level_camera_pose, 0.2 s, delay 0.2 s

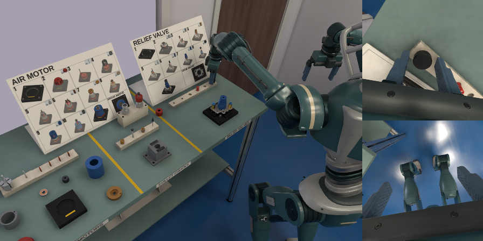R 623 738 1052, 0 100 0, 99 0 11, 110. L 202 886 1212, 0 100 -1, -32 0 -95, 43. Base. Camera 920, 4 70 72, 100 -5 0
R656684513500600500599500511110 L550722553500600499468500405043 B500500500

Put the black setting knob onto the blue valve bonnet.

L551722553500600500468500405037
